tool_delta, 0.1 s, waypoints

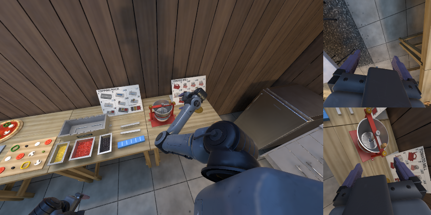R 155 615 613, -42 78 46, 0 -51 86, 94. L -409 733 -22, 0 100 0, 28 0 96, 94. Base. Head -74 48. Camera 1749, 0 74 67, 100 0 0

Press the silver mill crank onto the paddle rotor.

R483487478491502497500 L500500501 B500500500 E501500
